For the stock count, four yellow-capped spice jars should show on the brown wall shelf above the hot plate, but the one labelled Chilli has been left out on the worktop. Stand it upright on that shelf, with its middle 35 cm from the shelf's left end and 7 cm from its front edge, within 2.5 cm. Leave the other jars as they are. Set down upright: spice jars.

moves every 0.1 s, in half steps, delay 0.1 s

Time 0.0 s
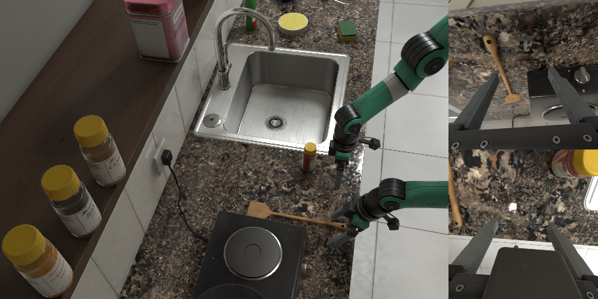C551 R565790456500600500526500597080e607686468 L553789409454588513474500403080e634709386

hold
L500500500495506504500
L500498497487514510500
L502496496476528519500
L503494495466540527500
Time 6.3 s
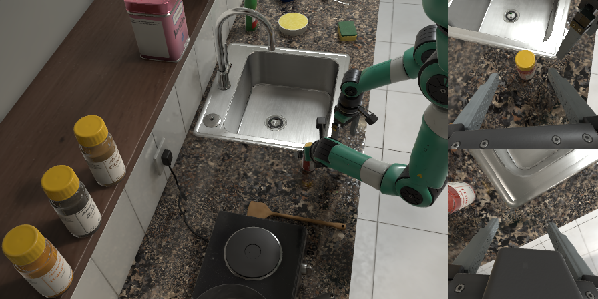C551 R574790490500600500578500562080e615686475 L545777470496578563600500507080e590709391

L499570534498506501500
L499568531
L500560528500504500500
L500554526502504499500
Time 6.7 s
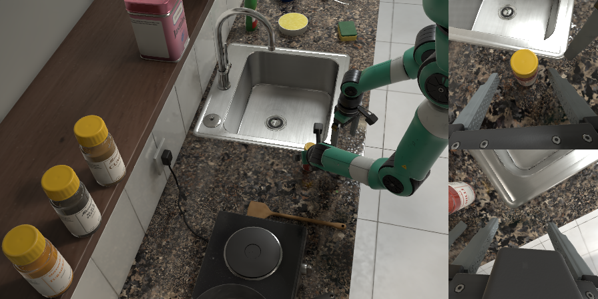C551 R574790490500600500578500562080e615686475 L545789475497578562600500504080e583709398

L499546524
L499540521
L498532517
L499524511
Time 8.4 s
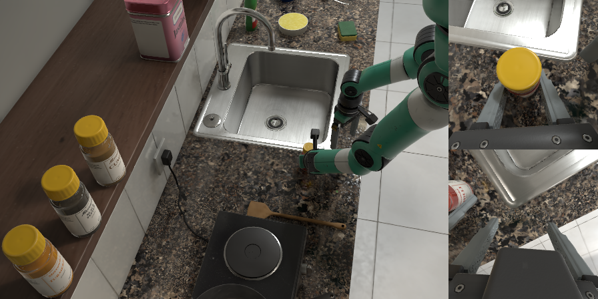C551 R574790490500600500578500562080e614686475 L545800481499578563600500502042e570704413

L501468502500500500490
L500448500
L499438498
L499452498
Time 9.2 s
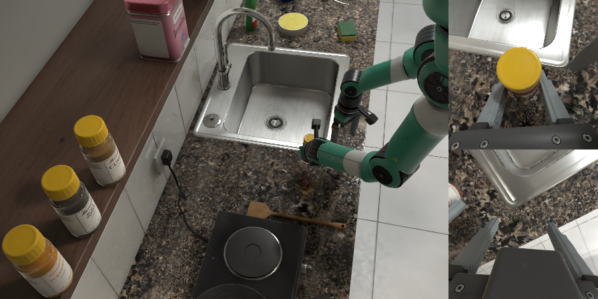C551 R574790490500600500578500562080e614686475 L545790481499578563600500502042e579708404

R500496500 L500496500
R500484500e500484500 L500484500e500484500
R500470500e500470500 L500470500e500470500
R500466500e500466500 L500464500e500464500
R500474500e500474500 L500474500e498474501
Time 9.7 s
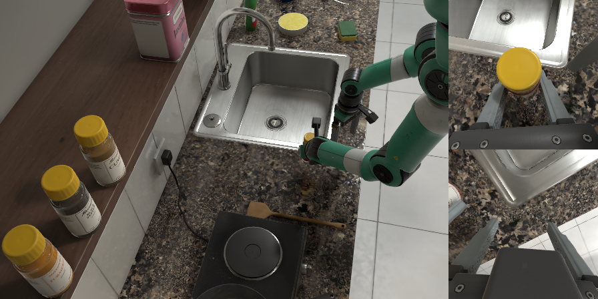C551 R574788490500600500578500562080e614684475 L545788481499578563600500502042e579706404

hold
R500498500
hold
hold
L487488487502496499500
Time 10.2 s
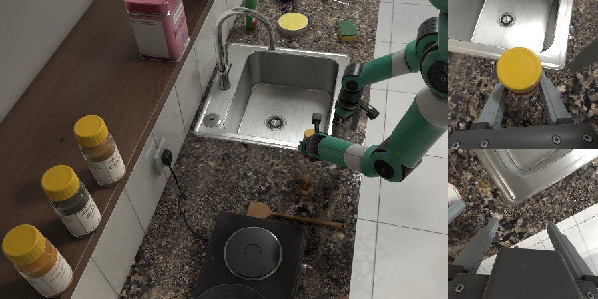C551 R574785490500600500578500562080e614680475 L545784481499578563600500502042e579702404

L476472473502494499500
L458452454503490498500
L448436441503486498500
L438424429503482498500
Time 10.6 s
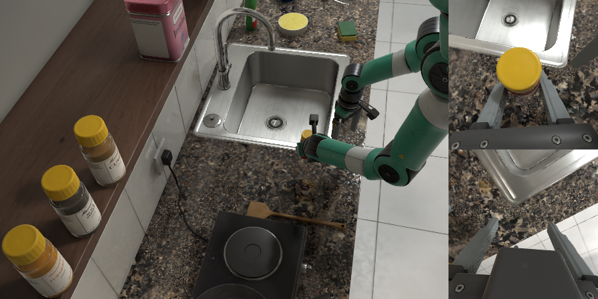C551 R574785490500600500578500562080e614680475 L541780477497577563600499505042e581703400

L435416421502480499500
L434410417500478500500
L435408419500478500500
L437406417500476500500
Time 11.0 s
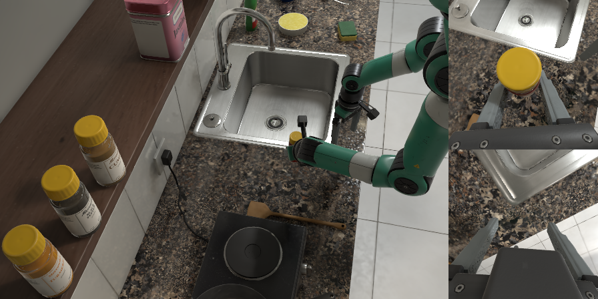C551 R574785490500600500578500562080e614680475 L530766464491576564599498516042e586704395

L437406417500476500500
L439404416500476500500
L440404418501474502500
L441402416502474503500
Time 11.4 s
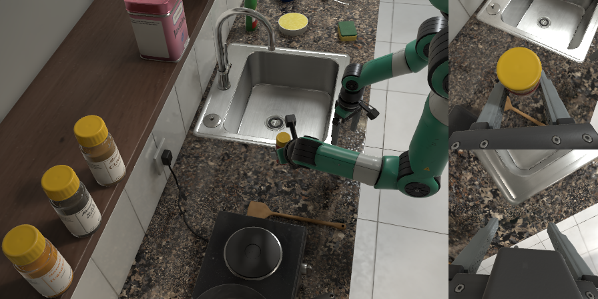C551 R574785490500600500578500562080e614680475 L519750449482576562595498530042e588704394

L444402417502474503500
L444400417505474503500
L446400415507474505500
L446398415508474507500
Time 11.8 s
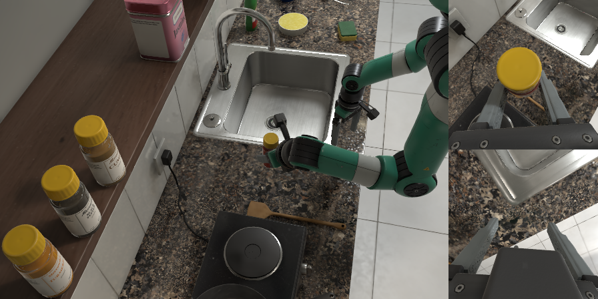C551 R574785490500600500578500562080e614680475 L510733435471575560589498545042e584704394

L449396416507474509500
L450394417509474511500
L451394419510474513500
L453392418511476514500
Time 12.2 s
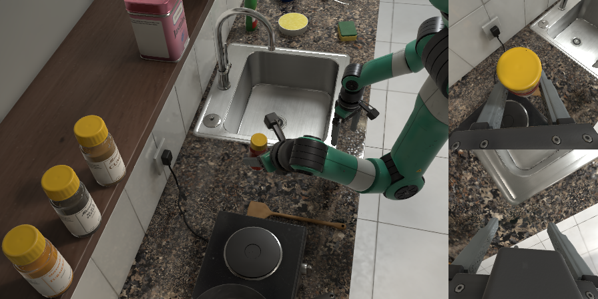C551 R574785490500600500578500562080e614680475 L501715420458570558581500559042e576703392

L453390418512476516500
L457386417514476517500
L459386420514478517500
L463384422515480519500
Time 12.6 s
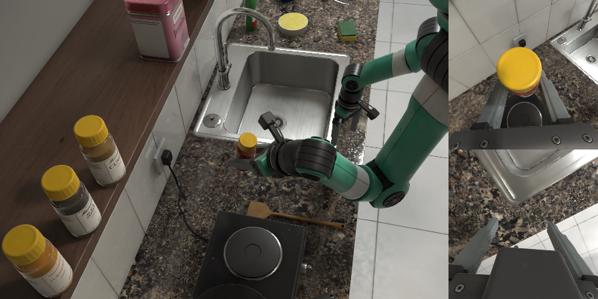C551 R574785490500600500578500562080e614680475 L492696406444562555571502570042e566700385

L466382422515480519500
L470382424514482517500
L473380427512482516500
L474380429511484514500
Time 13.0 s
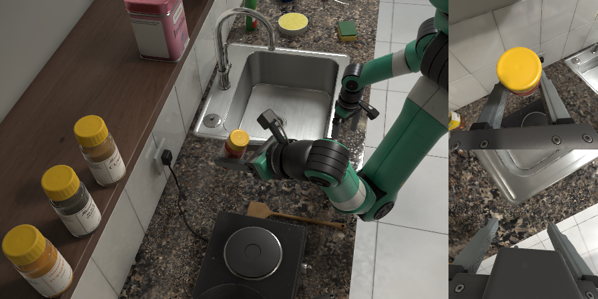C551 R574785490500600500578500562080e614680475 L486675392431550553562502579042e556694374

L478378431510486513500
L479376432507486512500
L479374435506486511500
L479374438506484511500
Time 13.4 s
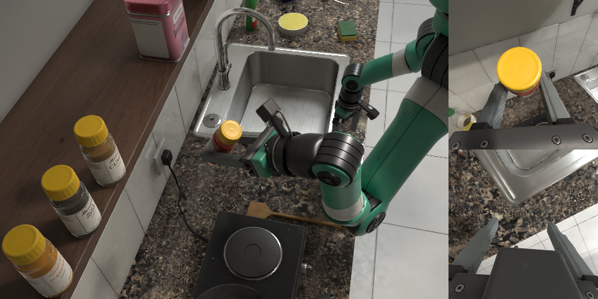C551 R574785490500600500578500562080e614680475 L482654379423542549554502584042e547683361

L477374442506484508500
L475372446506484508500
L470374450505484506500
L466382458504484505500
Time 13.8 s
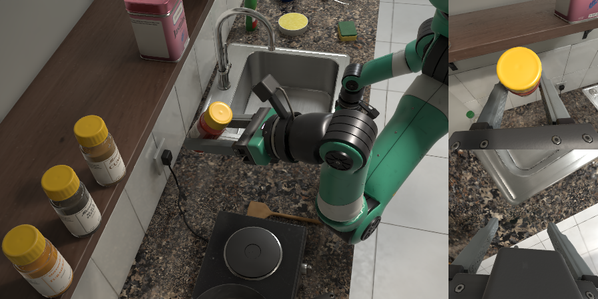C551 R574785490500600500578500562080e614680475 L478632369417536543547501589042e540667350

L465398466502484503500
L469420476502486503500
L478442485502488503500
L488466492
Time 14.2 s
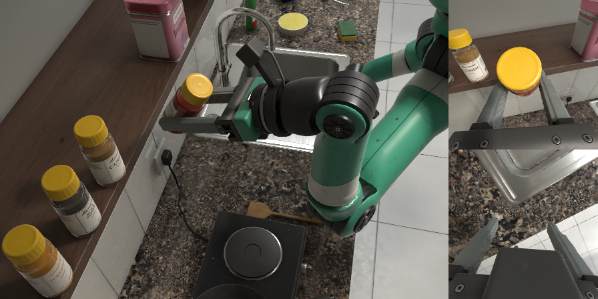C551 R574785490500600500578500562080e614680475 L472613362413534536538500592042e534650345

hold
hold
hold
L480502503498504494500
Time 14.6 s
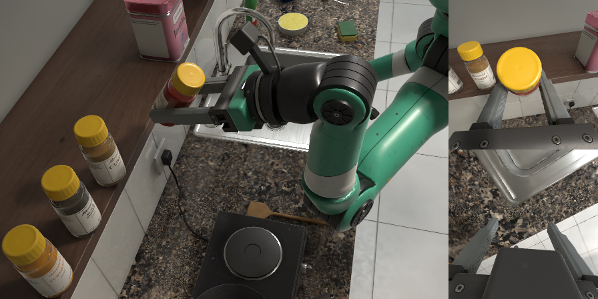C551 R574785490500600500578500562080e614680475 L471609361412533534535500593042e533646345

L458504505497508490500
L430508512496510482500
L416510516495510478500
L411512520493508475500
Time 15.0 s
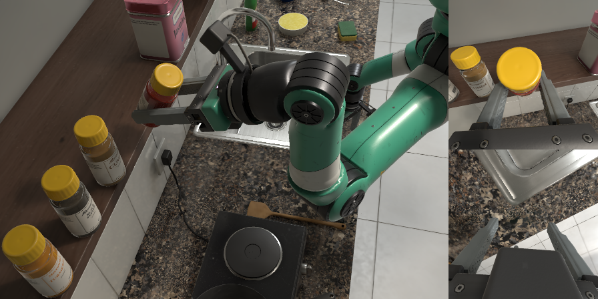C551 R574785490500600500578500562080e614680475 L463610363416540537540498592042e529643347

L412512521489506473500
L422516524488502472500
L430518525485500468500
L444520526484496467500
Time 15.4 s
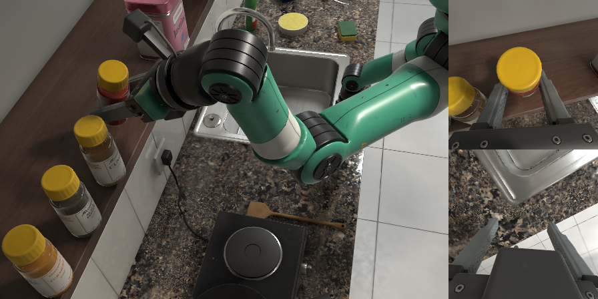C551 R574785490500600500578500562080e614680475 L448612367426555538543496590042e522630356

L457522526481492466500
L471522525482490471500
L482522522483490475500
L490516516486492483500
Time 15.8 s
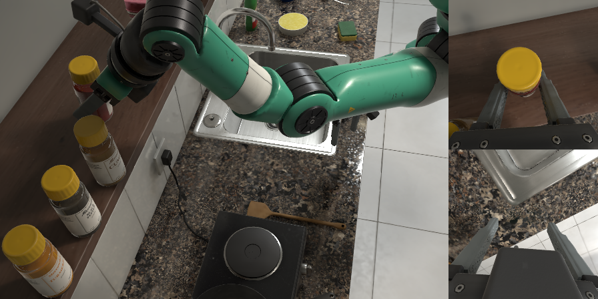C551 R574785490500600500578500562080e614680475 L441616371437572529539498592042e518616366

L493512511490494487500
hold
hold
hold
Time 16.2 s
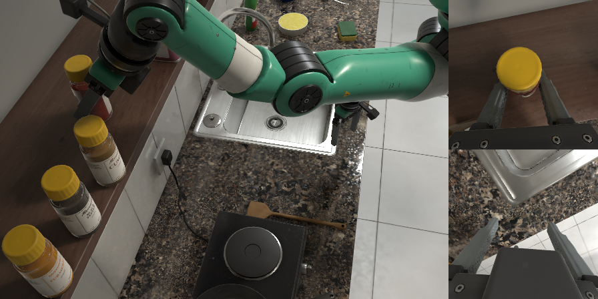C551 R574785490500600500578500562080e614680475 L440618373442578522536500593042e517611371

hold
L500502500
L500506500
L500510500
L500512500
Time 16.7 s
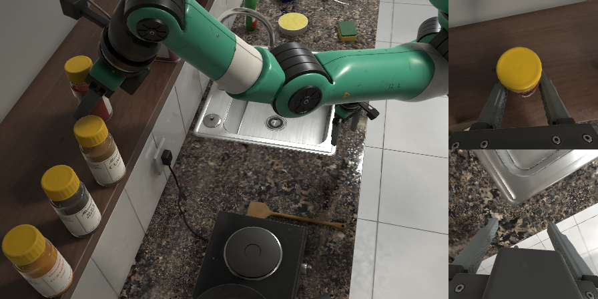C551 R574785490500600500578500562080e614680475 L440619373441578522536500593042e517611371

L500512500
L500512500
L500510500
L500500500
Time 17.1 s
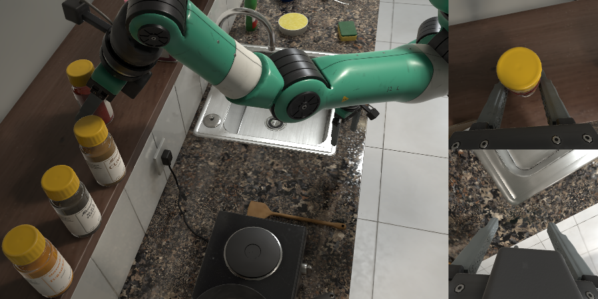C551 R574785490500600500578500562080e614680475 L440620373441578522536500593042e516614371

hold
hold
hold
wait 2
L500500500500500500520
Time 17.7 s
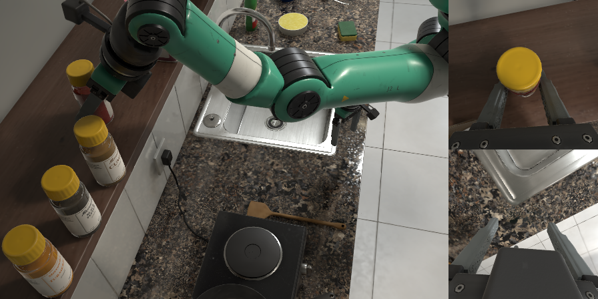C551 R574785490500600500578500562080e614680475 L440620373441578522536500593042e516613371

hold
hold
hold
hold
L502496499502500506500
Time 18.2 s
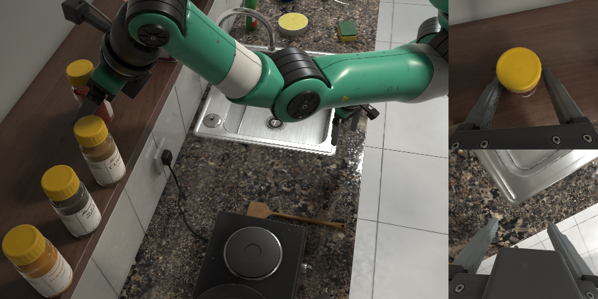C551 R574785490500600500578500562080e614680475 L440620373441578522536500593062e516613371

L503494498506500513500
L511492494510500523500
L517490492511500530500
L522490493513500536500
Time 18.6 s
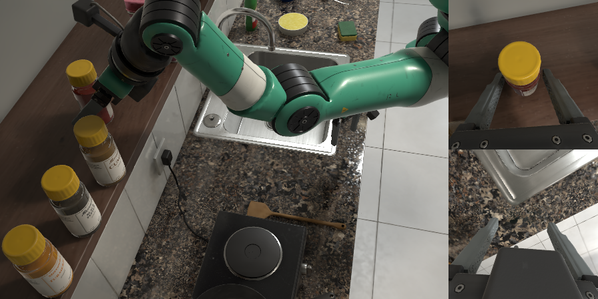C551 R574785490500600500578500562080e614680475 L441619372435571525536500593062e516619369

L522490493513500538500
L523490494515500539500
L524486491515500539500
L540482486515502534500
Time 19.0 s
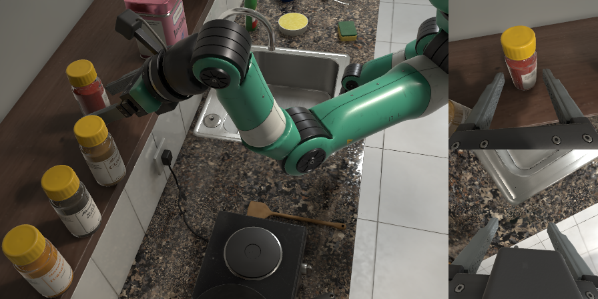C551 R574785490500600500578500562080e614680475 L445617371420553530535501594062e518635363

L562480479512502528500
L586482470506502518500
L599490465
L595496465
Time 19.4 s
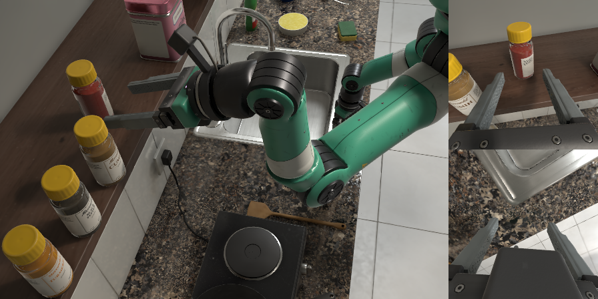C551 R574785490500600500578500562080e614680475 L456614367413537533535500594062e525647356

L580500469
L551500480
L525500490
hold
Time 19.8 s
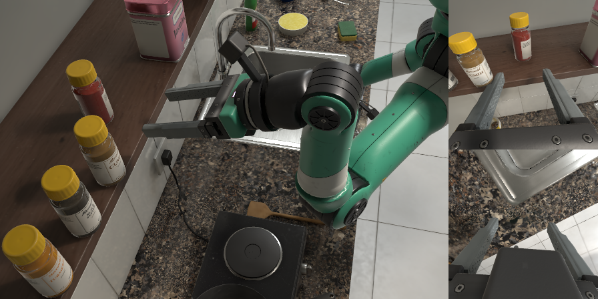C551 R574785490500600500578500562080e614680475 L469614362413537533535501594062e531649347

hold
hold
hold
hold
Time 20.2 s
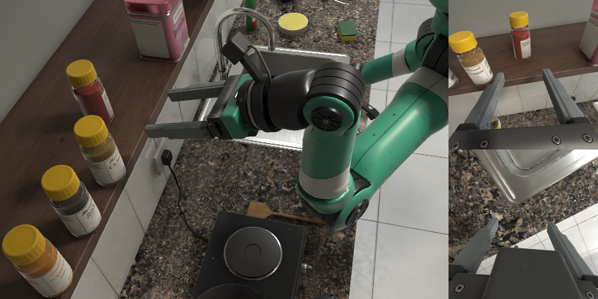C551 R574785490500600500578500562080e614680475 L469614362413537533536500593062e532649347

hold
hold
hold
hold
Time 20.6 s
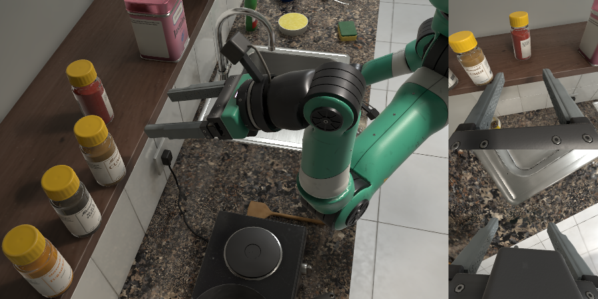C551 R574785490500600500578500562080e614680475 L469614362413537533536500593062e532649347

done
